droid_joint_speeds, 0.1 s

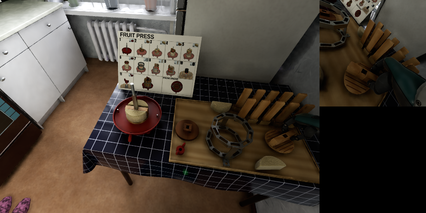R joints 65 89 -87 78 129 -44 -52, 460 -515 56, -4 9 -100, 92 38 0, 14, tips 15 32 123, 23 61 125, 7 62 124, -9 40 59, -21 39 53. Torso joints 629. Base. Camera 130 -4 597, 65 3 -76, 4 -100 0

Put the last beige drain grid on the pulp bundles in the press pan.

[0.24, 0.21, 0.37, 0.42, -0.56, -0.38, 0.74, 1.00, 0.000, 0.000, 0.000, 0.000, 0.000, 0.000, 0.000, 0.000, 0.000, 0.000, 0.000, 0.000, 0.000, 0.000, 0.000, 0.000, 0.000, 0.000, 0.00]
